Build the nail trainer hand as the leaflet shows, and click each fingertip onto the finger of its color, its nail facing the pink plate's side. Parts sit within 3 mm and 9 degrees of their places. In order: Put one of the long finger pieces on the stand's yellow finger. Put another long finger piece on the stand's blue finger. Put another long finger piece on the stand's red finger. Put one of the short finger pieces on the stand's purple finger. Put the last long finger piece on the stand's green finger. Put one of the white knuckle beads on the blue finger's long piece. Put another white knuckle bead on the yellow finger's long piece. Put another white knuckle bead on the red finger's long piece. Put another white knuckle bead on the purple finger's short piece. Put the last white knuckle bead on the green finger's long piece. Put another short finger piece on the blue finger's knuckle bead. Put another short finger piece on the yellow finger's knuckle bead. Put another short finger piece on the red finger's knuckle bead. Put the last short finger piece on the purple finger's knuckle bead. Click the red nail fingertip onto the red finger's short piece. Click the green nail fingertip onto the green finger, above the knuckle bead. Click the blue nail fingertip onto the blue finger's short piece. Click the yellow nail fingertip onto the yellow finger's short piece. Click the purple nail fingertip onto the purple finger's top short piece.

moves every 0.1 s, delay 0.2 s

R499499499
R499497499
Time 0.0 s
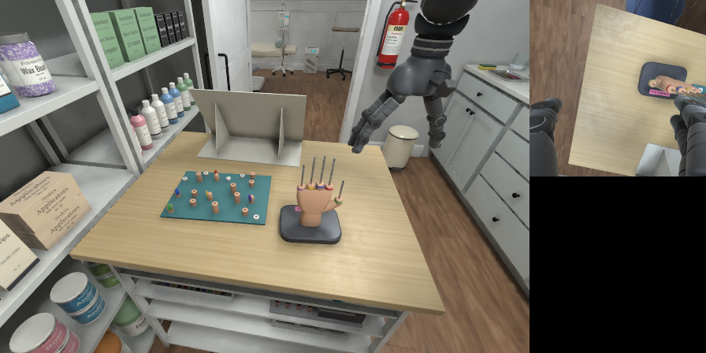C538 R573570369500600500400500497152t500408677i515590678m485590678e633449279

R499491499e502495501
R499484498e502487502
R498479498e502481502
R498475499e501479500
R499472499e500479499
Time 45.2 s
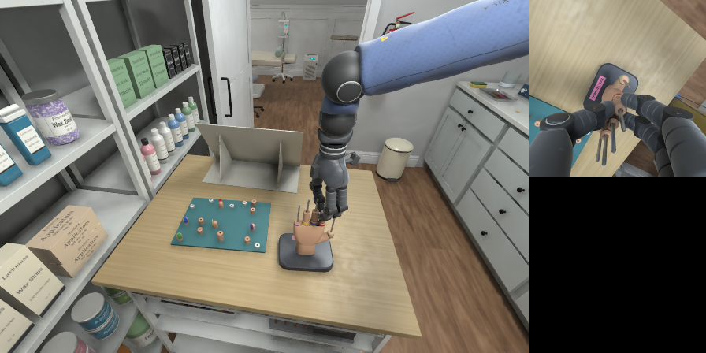C538 R539622367503600495535494406006t500485676i515513678m485513678e628490332

R499499499t500496500i500504500m500504500
R499499499t500494500i500506500m500507500
hold
hold
Rm500501500
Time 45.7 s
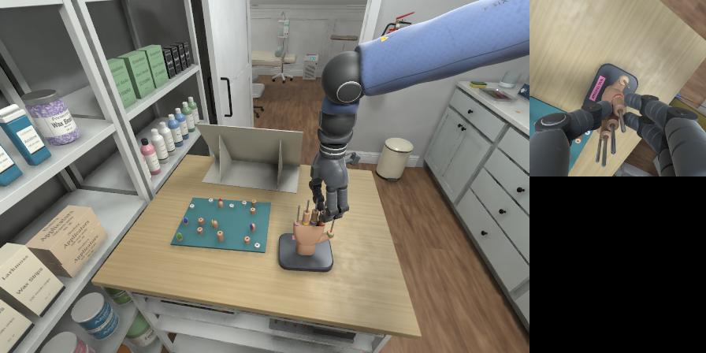C538 R539622367503600495535494406017t500479677i515519678m485519678e628490332

Rt500499500
R499493499
R499483499
R498471499500501500500e501485489
R496459501500503500500e500479485
R492457505500505500500e496482489
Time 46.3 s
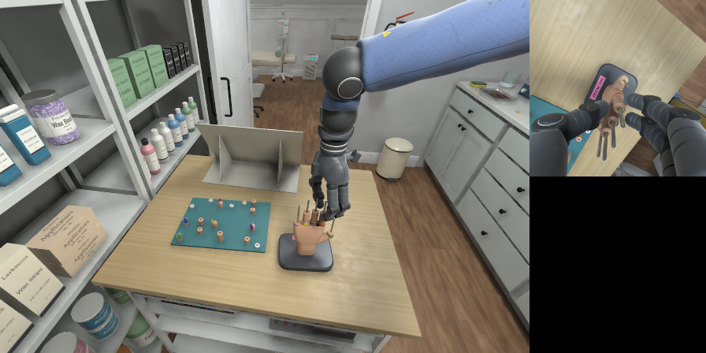C538 R539619367503600495535494406022t500477677i515521678m485522678e628489331

R487465510500506500500e490486496
R480480518500509499500
R473499523500512499500
R466516527500516500500
R464529528500520501500
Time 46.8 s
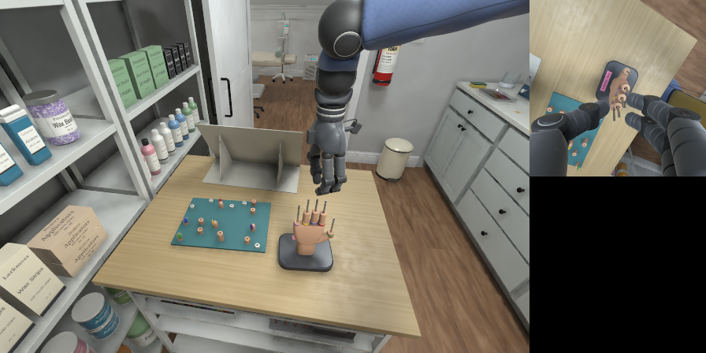C538 R534601372502600495524495403022t500477677i515521678m485522678e623479328

R464538528500524501500e471530535
R466542529501526500500e470533534
R467544528502526500500e472537533
R467545526502526501500e474540530
R467545525501524501500
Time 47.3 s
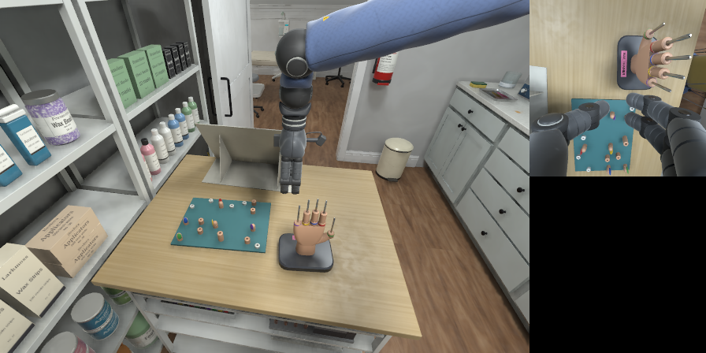C538 R515617388500600493484493401022t500477677i515521678m485522678e605491345

R466545526501521501500
R467541525502517501500
R469536522502512501500
R475527518502507500500e473523513
R481518513
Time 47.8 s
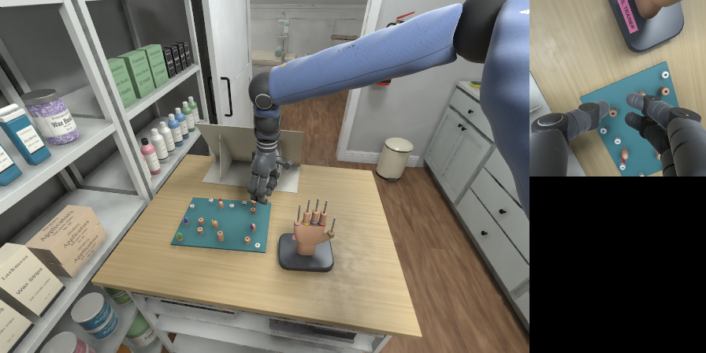C538 R497642403497600493445493417022t500477677i515521678m485522678e588513360

R487509508501501501500
R494503503
hold
R500498499501500500500
hold
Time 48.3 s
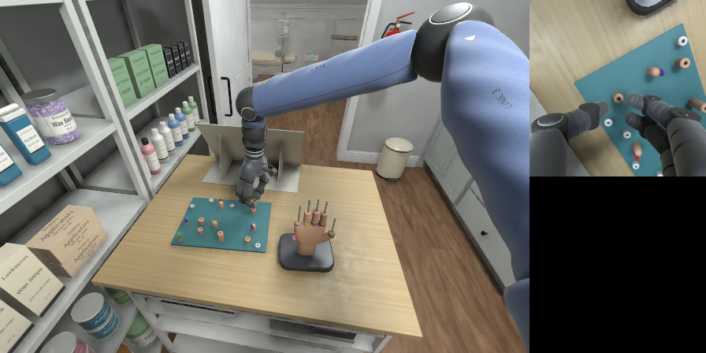C538 R489652410496600494440493421022t500477677i515521678m485522678e579520364

R499505499
R498516500
R499522500
R500521499
R500515499
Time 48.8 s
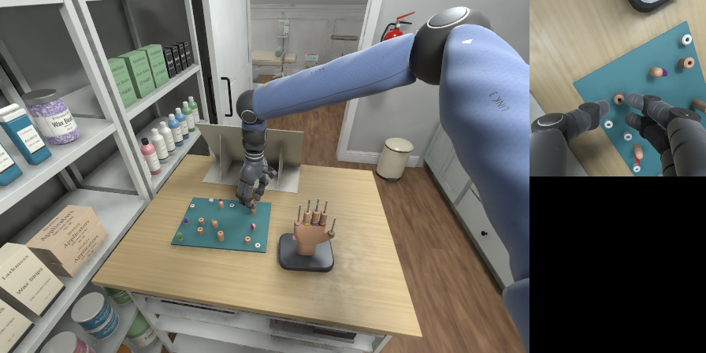C538 R488655410496600495440494421022t500477677i515521678m485522678e578522365

R499510498
R498505499
R499501499
hold
hold
